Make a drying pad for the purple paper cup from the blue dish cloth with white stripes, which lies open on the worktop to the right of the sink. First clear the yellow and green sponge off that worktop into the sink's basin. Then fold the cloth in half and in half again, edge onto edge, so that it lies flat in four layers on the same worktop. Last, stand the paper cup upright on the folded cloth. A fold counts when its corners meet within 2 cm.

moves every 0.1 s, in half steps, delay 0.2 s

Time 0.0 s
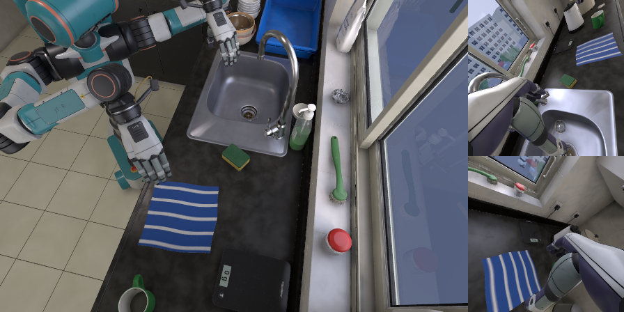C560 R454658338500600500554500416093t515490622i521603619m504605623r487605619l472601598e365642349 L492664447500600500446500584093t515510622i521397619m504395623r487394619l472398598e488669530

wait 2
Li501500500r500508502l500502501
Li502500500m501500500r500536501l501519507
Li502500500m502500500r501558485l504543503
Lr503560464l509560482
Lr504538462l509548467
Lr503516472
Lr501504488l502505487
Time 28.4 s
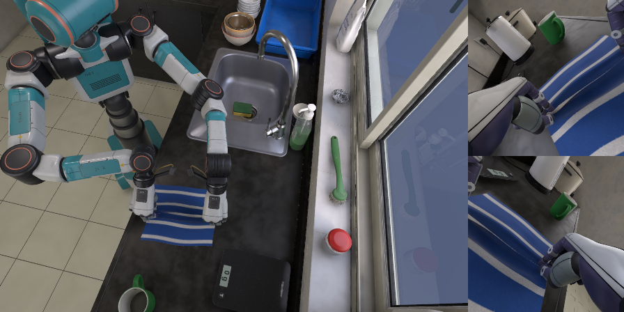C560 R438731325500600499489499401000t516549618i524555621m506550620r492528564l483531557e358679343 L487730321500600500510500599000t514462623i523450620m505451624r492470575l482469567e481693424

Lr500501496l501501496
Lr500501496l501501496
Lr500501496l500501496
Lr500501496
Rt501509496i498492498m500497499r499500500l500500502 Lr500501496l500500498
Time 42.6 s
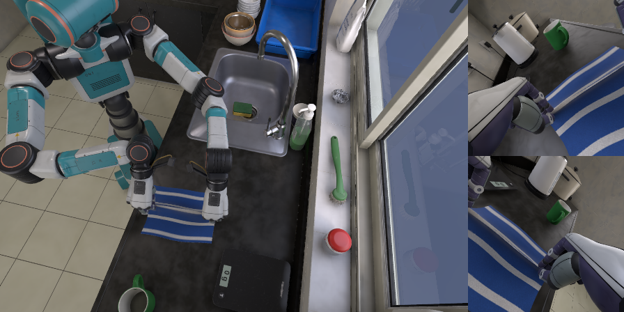C560 R438717327500600500490500400000t515540622i523552620m506553622r492529564l483531556e358674343 L487718319500600500511500599000t515462623i522450620m506451624r492471564l483469557e481687422

R494440452 L496438462
R492446449 L494444457
R495454454 L495454460
R497468469 L497466473
R499480483 L498480486
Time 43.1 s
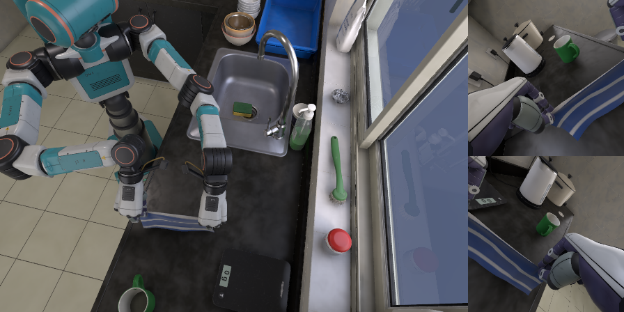C560 R437703316500600501490501401000t515540622i523551620m506553622r492529564l483531556e357666342 L486704310500600501511499599000t515462623i522450620m506451624r492471564l483469557e473675412

hold
hold
hold
hold
hold
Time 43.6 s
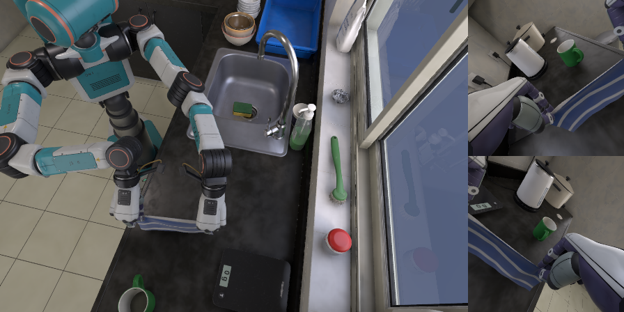C560 R437700312500600500490500400000t515540622i523551620m506553622r492529564l483531556e357664342 L486700307500600500511500599000t515462623i522450620m506451624r492471564l483469557e466667406

R498498501
R496498502
hold
hold
hold
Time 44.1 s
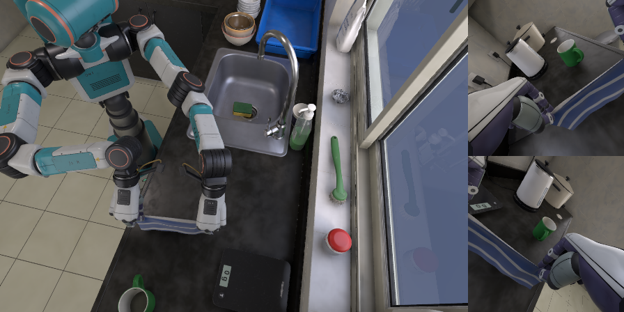C560 R436700312500600500490500400000t515540622i523551620m506553622r492529564l483531556e357664342 L486700307500600500511500599000t515462623i522450620m506451624r492471564l483469557e466667406

hold
hold
hold
hold
hold
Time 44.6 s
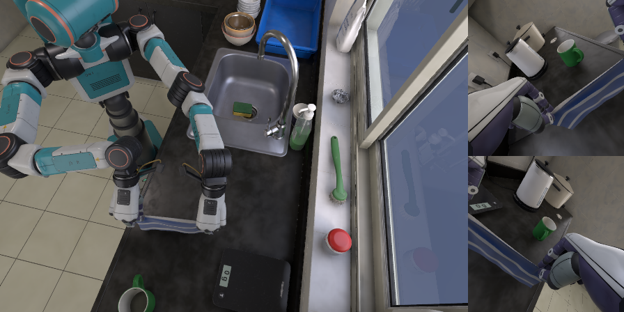C560 R436700312500600500490500400000t515540622i523551620m506553622r492529564l483531556e357664342 L486700307500600500511500599000t515462623i522450620m506451624r492471564l483469557e466667406

hold
hold
hold
hold
hold
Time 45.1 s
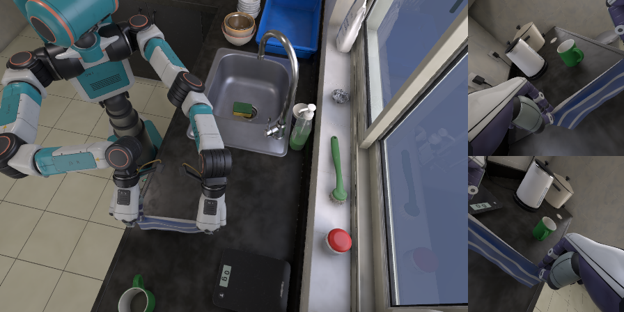C560 R436700312500600500490500400000t515540622i523551620m506553622r492529564l483531556e357664342 L486700307500600500511500599000t515462623i522450620m506451624r492471564l483469557e466667406

hold
hold
hold
hold
hold
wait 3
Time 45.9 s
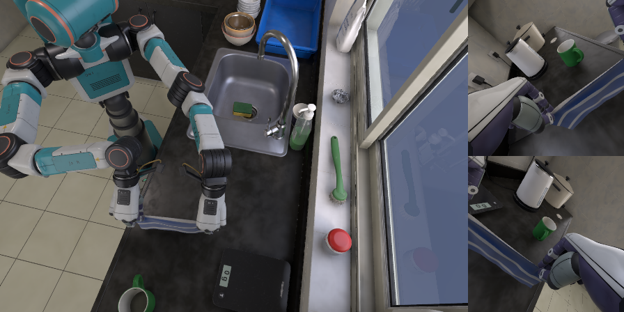C560 R436700312500600500490500400000t515540622i523551620m506553622r492529564l483531556e357664342 L486700307500600500511500599000t515462623i522450620m506451624r492471564l483469557e466667406

hold
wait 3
R501508508 L501508508
R501520517 L504518518
R505532535 L505528535
R505536550e504514500 L505532550
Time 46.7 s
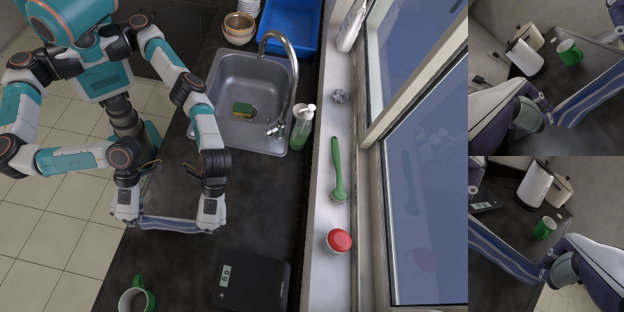C560 R436702314500600500490500400000t515540622i523551620m506553622r492529564l483531556e357665342 L486702309500600500511500599000t515462623i522450620m506451624r492471564l483469557e470671409

R506532563e507504501 L507532565
R506528567e511490504 L508530571e561548573
R505528570e518478505 L506530572
R504532568e519470507 L504532568
R505540564e523484507 L505538564
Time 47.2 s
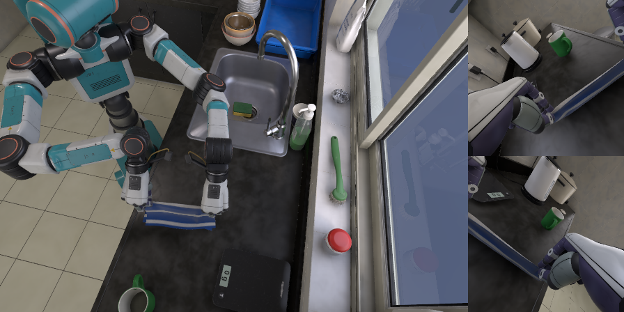C560 R438710329500600500490500400000t515540622i523551620m506553622r492529564l483531556e358666343 L488710323501600500511500599000t515462623i522450620m506451624r492471564l483469557e483684423

R506544561e523502507 L506544561
R507546558e526512508 L507548558
R506542557e528504509 L506542557
R503538551e528502509 L505538550
R505530540 L505530540
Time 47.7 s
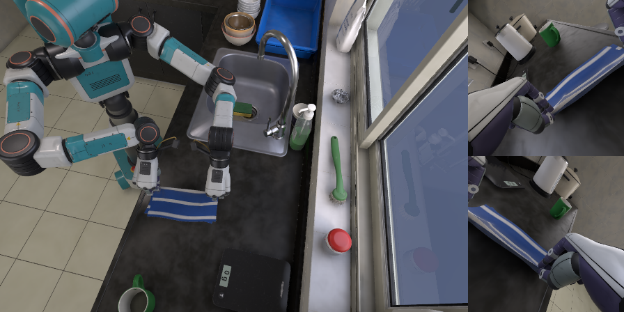C560 R440723348500600500490500400000t515540622i523551620m506553622r492529564l483531556e365664345 L489723342501600500511500599000t515462623i522450620m506451624r492471564l483469557e493695445

R502520530 L502518530
R500512520 L500510520
R500504509 L500506511
hold
hold
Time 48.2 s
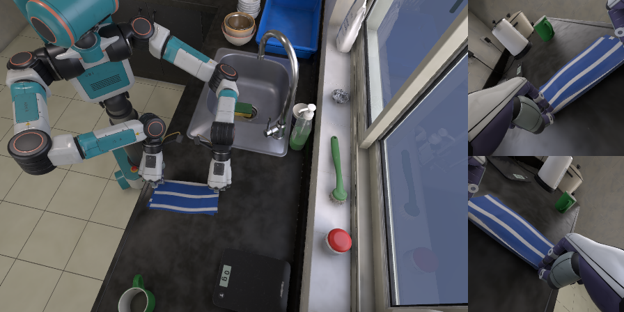C560 R441728355500600500490500400000t515540622i523551620m506553622r492529564l483531556e369666346 L490728349500600500511500599000t515462623i522450620m506451624r492471564l483469557e495698452

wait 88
Rt503518491i499493497m499492496r499500500l500500502 Lt503478490i499506498m499510494r499500500l500500502
Rt501505497i501503501m500503499r499501506l501499505 Lt501492495i501496501m500497498r499499506l500500506
Rt500490500i501515503m500513501l500499509 Lt500507499i502485503m500484500r499499506l500499508
Rt500486501i501517503m500516501r500502511l499501512 Lt500513500i501485503m500480501r500498511l500499508
Rt500484501i500514501m500514501 Lt500515501i500485502m500483500
Rt500492500i500506500m500506500 Lt500508500i500493500m500493499r500499504l500500503
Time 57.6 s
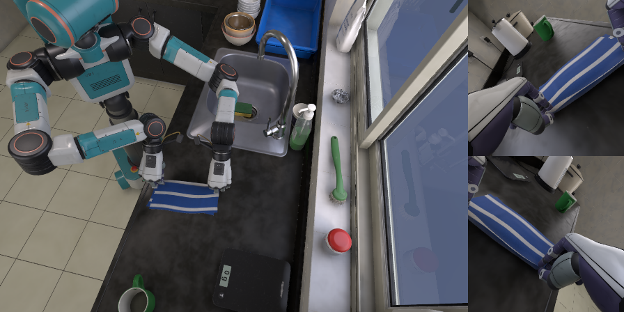C560 R441729355500600500490500400008t515537621i524560622m506560622r491530571l483530562e369666346 L490728349500600500511500599007t515463621i524441622m506441623r491470571l483469563e495698452

Lm500499499r500499502l499499505
Rl500501502
Ri500499500
hold
hold
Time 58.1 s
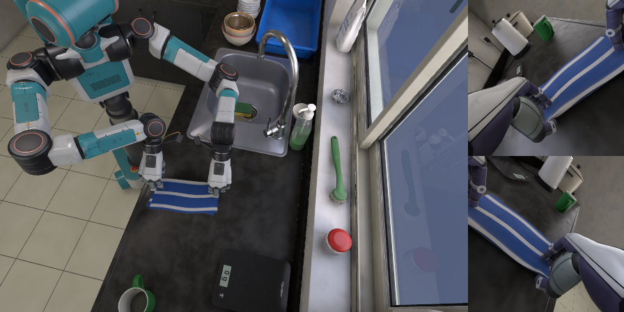C560 R441728355500600500490500400029t515526622i524570623m506570623r492531578l482532570e369666346 L490728349500600500511500599028t515474621i524431623m506430623r492469578l482468570e495698452

hold
R500500504 L500498504
R500500511e509486505 L500498511
R503498521e518474510 L503500521
R502496530e520480511 L502500530
R502492534e517490508 L502492534500498500500
R502480534 L504478533
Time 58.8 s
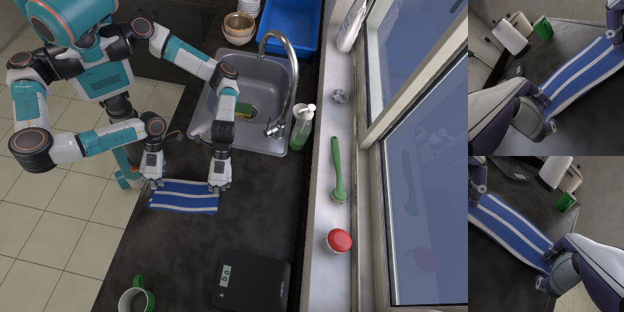C560 R441728357500600500490500400028t515526622i524569623m506570623r492531578l482532571e371663347 L490728352500600500511500599028t515474621i524431623m506431623r492469578l482467570e496698455

R503460521 L503460521
R500444500e499446507 L498442501
R493452464e480442500 L493452464
R487478427e462470489 L488478429
R485500404 L483500404
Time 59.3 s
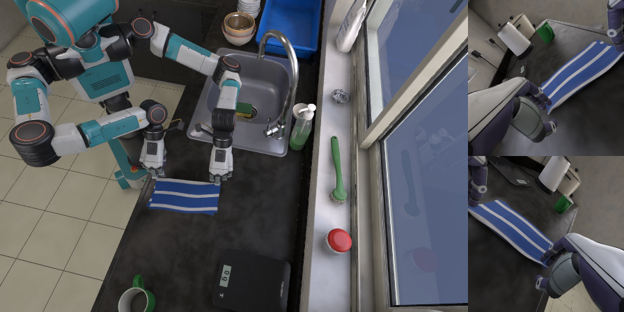C560 R441719362500600500490500400028t515526622i524569623m506570623r492531578l482532571e372653349 L491719356500600500510500600028t515474621i524431623m506431623r492469578l482467570e498694456

R485504399 L483506400500500500500
R487506407 L485508408
R488514415 L486514416
R490524430 L490524428
R492530444 L492530444
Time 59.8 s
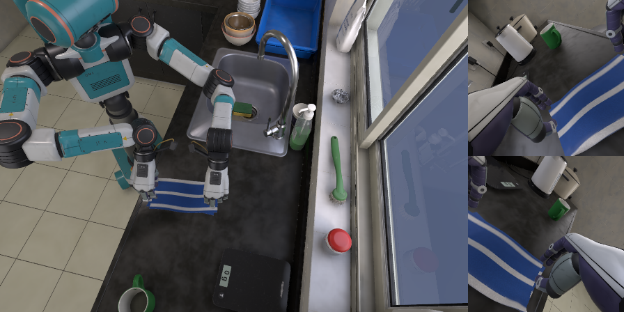C560 R438719339500600501490501400028t515526622i524569623m506570623r492531578l482532571e362654345 L487719334499600501510499599028t515474621i524431623m506431623r492469578l482467570e490692436

R495526460 L495526460
R496520476 L497522473
R497510488 L499514487
R498504496
R500500500
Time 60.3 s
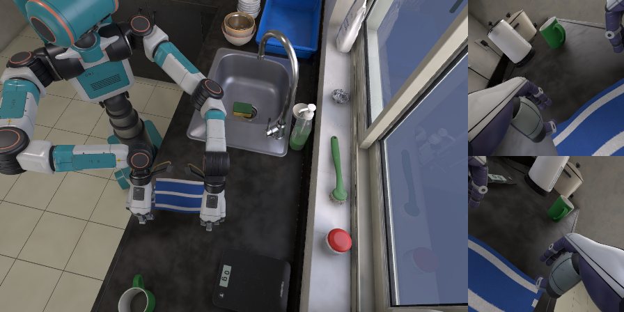C560 R436726325500600501490501400028t515526622i524569623m506570623r492531578l482532571e358659343 L485726320500600501510499599028t515474621i524431623m506431623r492469578l482467570e480691423

hold
hold
L500498500
hold
R501498502
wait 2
R500498500498502501500 L500500500498500501500
R498504501492502501500 L503506501492500501500
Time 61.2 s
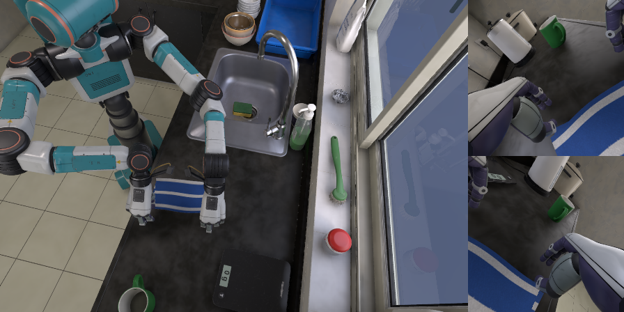C560 R437727324500600500490500400028t515526622i524569623m506570623r492531578l482532571e358659343 L485726319500600500510500600028t515474621i524431623m506431623r492469578l482467570e480691422

R496512502487500501500 L504512505487500501500
R496512502487500501500 L504510505489500500500
R498508501491500500500 L501506502491500500500
R498506501 L501504502
R500504500 L501506502
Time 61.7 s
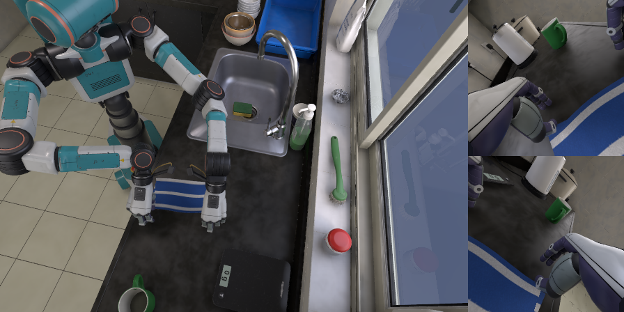C560 R436729324499600492489492401028t515526622i524569623m506570623r492531578l482532571e360660343 L486729319499600493510507599028t515474621i524431623m506431623r492469578l482467570e482695426

R500504500 L500504500
R500504500 L498504501t500500501
hold
Rt500500501 L500506500
hold
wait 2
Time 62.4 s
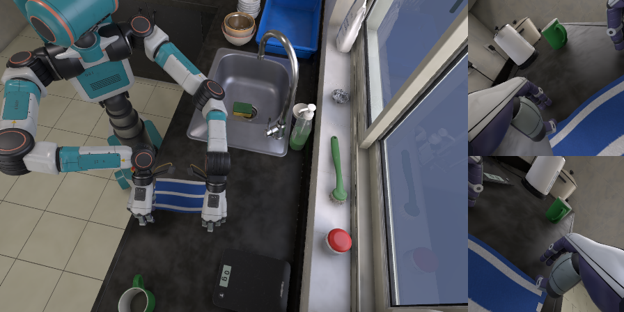C560 R436730324499600491490491401027t515527622i524569623m506570623r492531578l482532571e360661343 L486729319499600491510509599028t515473622i524431623m506431623r492469578l482467570e482696427

R498498501 Lt500501500
R498492501t500499500
R501490502t500499500
R502494504 Lt499501501
R502502504
R501506502
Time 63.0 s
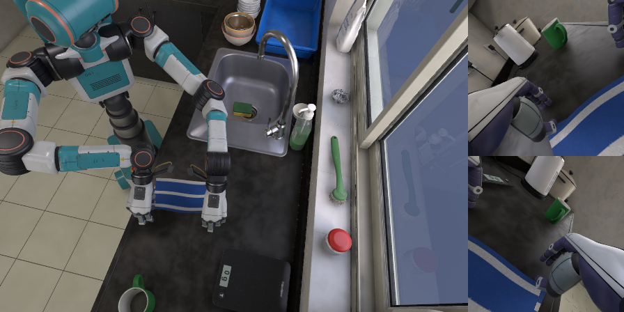C560 R436728325499600491489491401028t515526622i524569623m506570623r492531578l482532571e360660343 L486729319499600491510509599028t515474622i524431623m506431623r492469578l482467570e482696427

R500508500
hold
hold
R500504500 L500506500
hold
Lt500502500
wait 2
R496502500
R492502501
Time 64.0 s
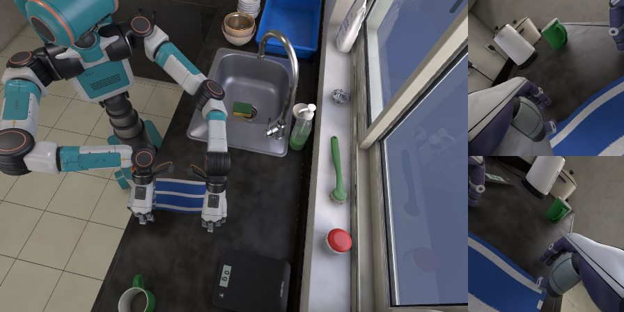C560 R436729325499600491490491401028t515526622i524569623m506570623r492531578l482532571e360661343 L486729319499600491510509599028t515474622i524431623m506431623r492469578l482467570e482696427

R490502502
R488502503
R488502503 Lt499501501
R490502502
Rt499498500
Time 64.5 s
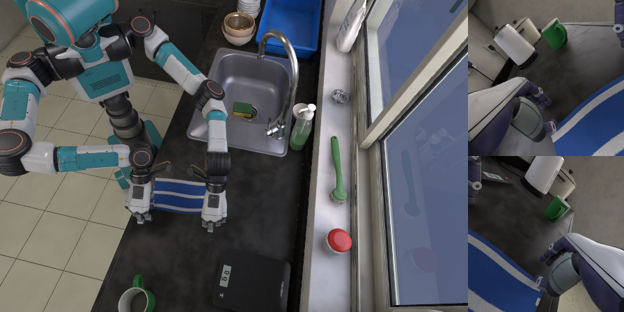C560 R434729326500600491489491401027t516527622i524569623m506570623r492531578l482532571e358661343 L486729319499600491510509599029t515474622i524431623m506431623r492469578l482467570e482696427

hold
R498502501
Rt498498501
hold
R499502503
R497502503t498497501
R495502504
R495500504
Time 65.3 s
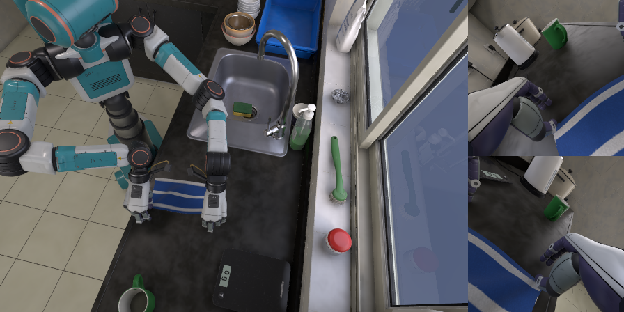C560 R433729326499600491489491401027t516527622i524569623m506570623r492531578l482532571e357661343 L486729319499600491510509599028t515474622i524431623m506431623r492469578l482467570e482696427

R497494503 L500498500
R500486500t498497500 L500490500
R500474500503500501500 L498478501
R498460501506500499500t501501499 L497466503t500500499
R486440498511498500500 L491452509t501499499
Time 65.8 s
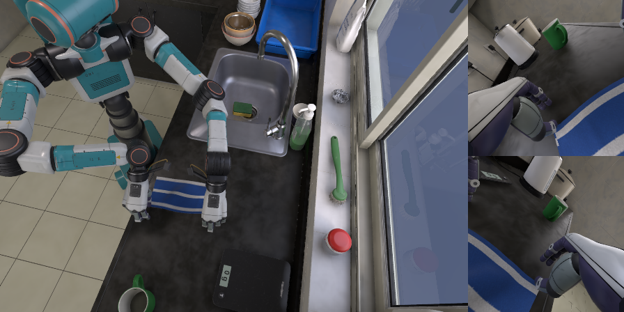C560 R432727326499600492489492401030t514524622i524569623m506570623r492531578l482532571e357660343 L486728319499600491510509599029t514475623i524431623m506431623r492469578l482467570e482696427

R468426497513498499500t501502500e455458498 L485446516500494500500e518478510
R442434498509500500500 L483458516501482502500
R422448498 L487480515501472502500
R413458493 L485494511503468501500
R412460489 L482496515503466501500
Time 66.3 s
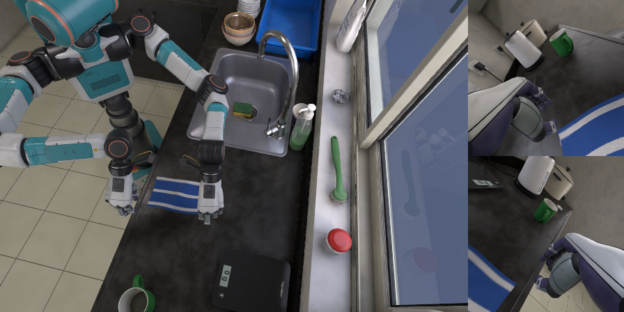C560 R421710326499600500490500400028t515526622i524569623m506570623r492531578l482532571e342651342 L483717322500600491497509600028t515474622i524431623m506431623r492469578l482467570e486692430

R415460477e410484510 L479494521503466501500
R422460463e412486513 L478496523503466501500
R432462447e427496513 L477498521501466502500
R442466434e442498513 L477494521501466502500
R452472423500500500500e458502510 L477496521503466501500
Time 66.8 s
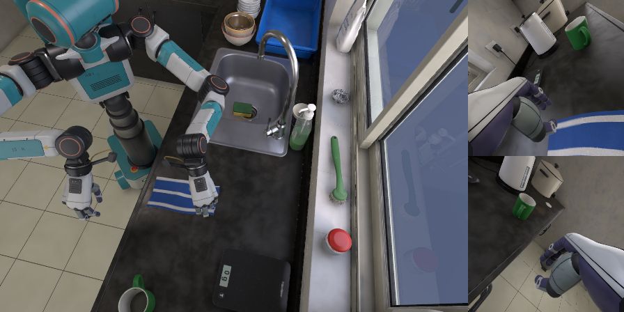C560 R399699317500600500490500400028t515526622i524569623m506570623r492531578l482532571e318648344 L477716328501600493465507594028t515474622i524431623m506431623r492469578l482467570e486694431

R462474421e473500508 L477498521503466503500
R475480439 L477496521503466501500
R485486461 L478496523503466501500
R494492481 L477496521503466501500
R498498495 L477496521503466501500
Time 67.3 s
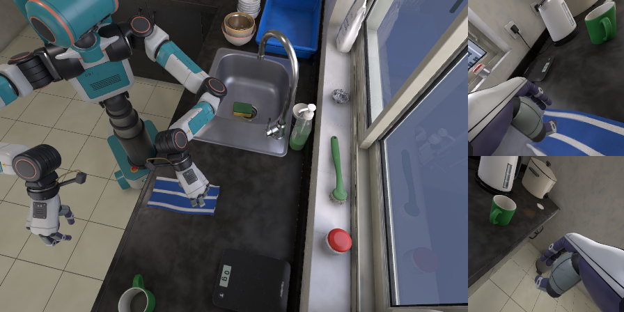C560 R390694301499600500490500400028t515526622i524569623m506570623r492531578l482532571e312648346 L472715333501600495439505579028t515474622i524431623m506431623r492469578l482467570e484695429

L479498521503466501500
L481500517503468501500e485496481
L484502514503468501500
L487504510503466503500
L486516513503466503500
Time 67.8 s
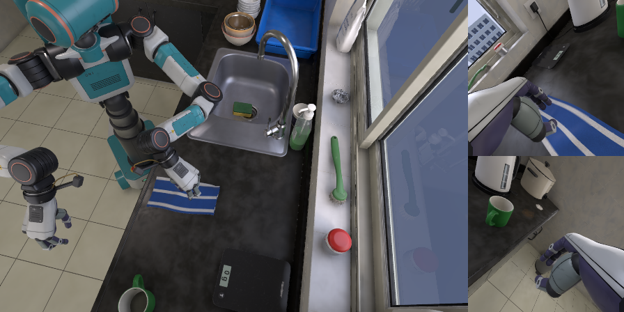C560 R389693299499600500490500400028t515526622i524569623m506570623r492531578l482532571e311648346 L466715338501600497417503556028t515474622i524431623m506431623r492469578l482467570e480696424

L484526514503466501500e484498485
L490534511503466501500e496478486
L496536506503468501500e501472487
L499530503503476501500e497482488
L500518500502484499500e497488493
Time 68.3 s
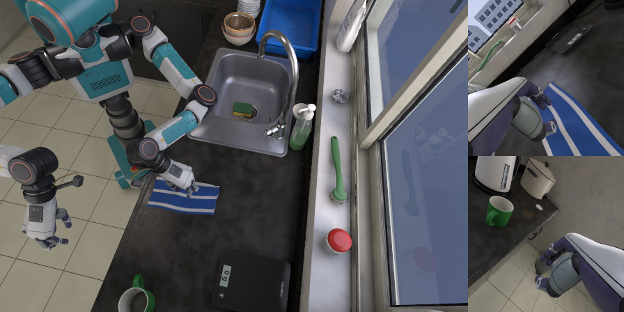C560 R389693299500600500490500400028t515526622i524569623m506570623r492531578l482532571e311648346 L463721341500600499403500526028t515474622i524431623m506431623r492469578l482467570e476695420

Le498492496
L500500500
L500500500
hold
hold
hold
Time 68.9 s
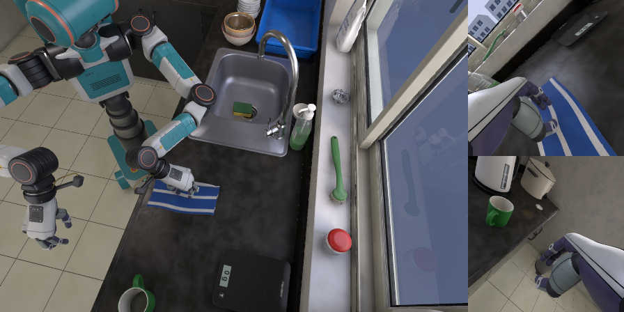C560 R389693299499600500490500400028t515526622i524569623m506570623r492531578l482532571e311648346 L463725341500600500401500516028t515474622i524431623m506431623r492469578l482467570e475692418

L498506501
L497514499499502503500e505496502
L497516497e506494504
L499512498500502500500e505492502
L498508501e504490500
L501504502e505488502
L500504500e504488500
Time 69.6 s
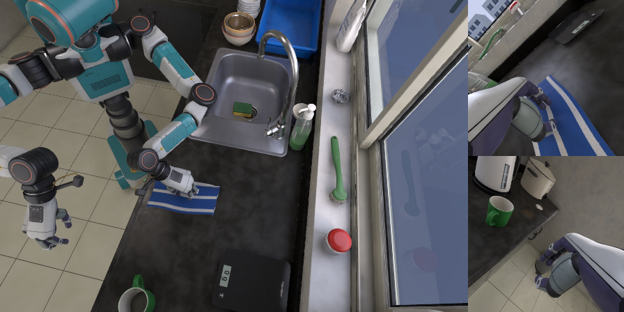C560 R389693299499600500490500400028t515526622i524569623m506570623r492531578l482532571e311648346 L462729341499600500402499518028t515474622i524431623m506431623r492469578l482467570e476690418

Le504490500
L501504502
L501504502
hold
hold
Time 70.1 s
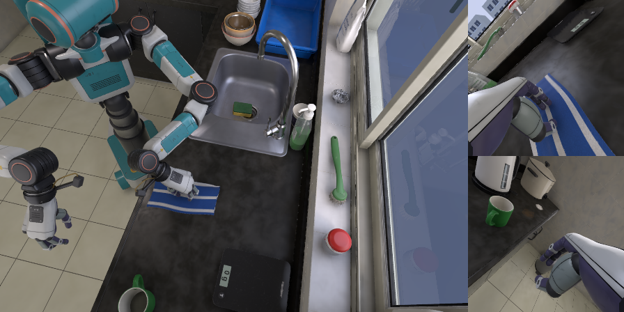C560 R389693299499600500490500400028t515526622i524569623m506570623r492531578l482532571e311648346 L462730341500600500402500518028t515474622i524431623m506431623r492469578l482467570e477688418

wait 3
L498504501t499500501
L498506501
L498508501
L498510501500500500500
hold
hold
L501510502t500497500i500502500m500503500
Lt500495500i500504500m500504500
L501512502m500504500
Lt500495500i500504500m500504500
Lt501496500i500504500m500504500
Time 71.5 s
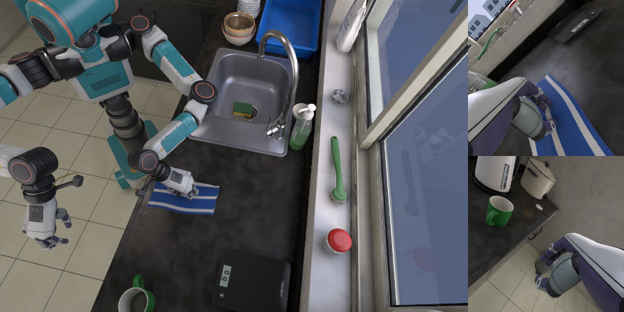C560 R389693299500600500490500400028t515526622i524569623m506570623r492531578l482532571e311648346 L462730341499600499402500517024t515472622i524433623m506433623r492469578l482467570e477689418

Lt501496500i500504499m500504500
L501514502t501496500i500504499m500504500
Lm500504500
Lt500497500
Lm500503501
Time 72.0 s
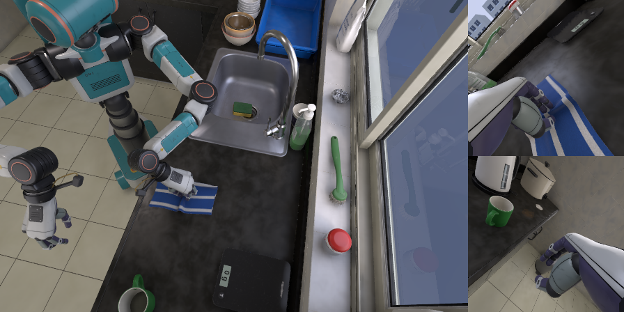C560 R389693299500600500490500400028t515526622i524569623m506570623r492531578l482532571e311648346 L462730341500600499402500518011t515466622i524439622m506440622r492469578l482467570e477689418

Lt500497501m500503501
Lm500503501
Lt501497501m500504501
Lt501500500i500495501m500504500
Lm500505500
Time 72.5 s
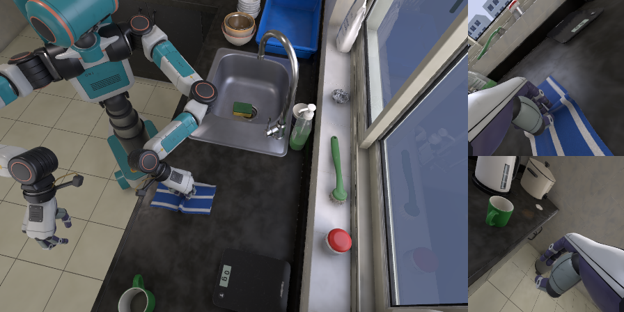C560 R389693299500600500490500400028t515526622i524569623m506570623r492531578l482532571e311648346 L462730341500600499402500517004t514462622i524440622m506445623r492469578l482467570e477689418

L498514501t501495498i500498501m500502499
Lt502483493i499506498m499507496r500501497l501501498
Lt504473487i498513496m499511493r500501496l501501496
Lt504471485i498513496m499514492r500501496l502501496
Lr500501496l502500496
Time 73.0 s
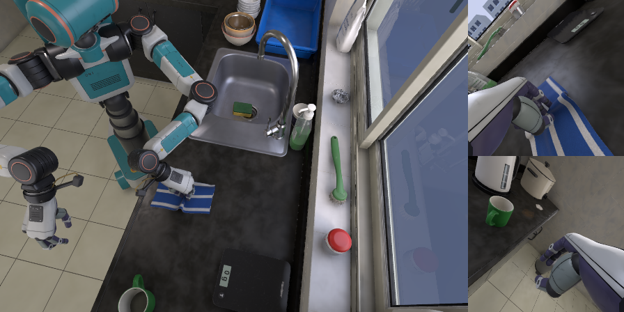C560 R389693299500600500490500400028t515526622i524569623m506570623r492531578l482532571e311648346 L462730341500600499402500517003t515461621i524438623m506448623r492469578l482468570e477689418

Lr500501496l502500496
Lr500501496l501501496
Lr500501496l501501496
Lr500501496l500501496
Lr500501496
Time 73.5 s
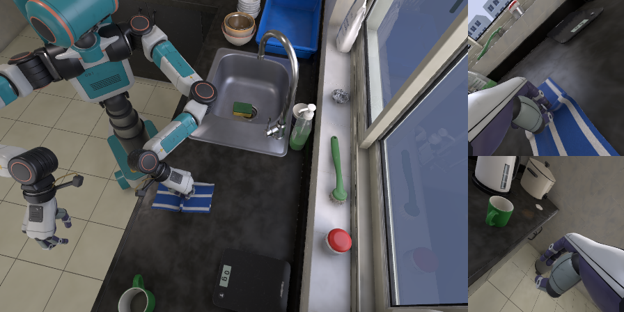C560 R389693299500600500490500400028t515526622i524569623m506570623r492531578l482532571e311648346 L462730341500600499402500518000t516458621i523443621m505448622r492471571l484469561e477689418

Lr500501496l500500498
L500496500r500500496l500499498
L501492502e504488500
L501476502r500500497e509468500
L503450501r500500497e512444497
L508434499e513428499
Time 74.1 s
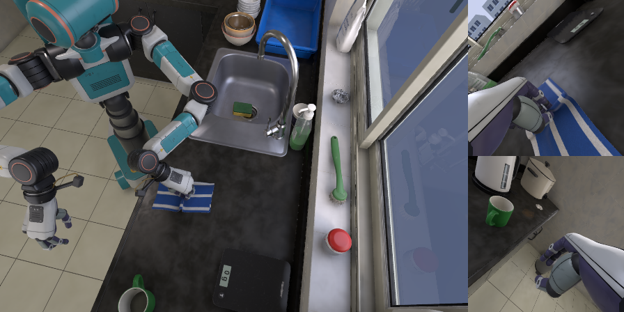C560 R389693299499600500490500400028t515526622i524569623m506570623r492531578l482532571e311648346 L462729341500600500402500518000t516457621i523443621m505448622r492471566l483469557e477688418

L519434498e512424501
L533434496e511424506
L545438493e511438510
L553440491
L557444490
